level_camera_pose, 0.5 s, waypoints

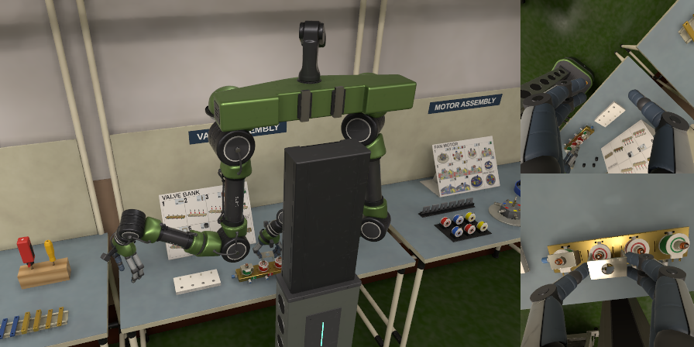R 26 1184 1446, -5 97 23, 97 -1 25, 46, tips 0 -31 145, 12 32 146, -12 32 147. L -445 974 1099, 0 100 0, -79 0 61, 60, tips 0 39 145, 12 -38 146, -12 -38 147. Base. Camera 2111, 0 48 88, 100 0 0
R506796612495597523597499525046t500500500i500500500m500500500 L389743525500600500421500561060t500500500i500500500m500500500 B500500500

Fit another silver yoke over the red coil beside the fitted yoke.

R504799609493597523596500528032t500525491i500479494m500478494 L389743525500600500421500561059i500501500
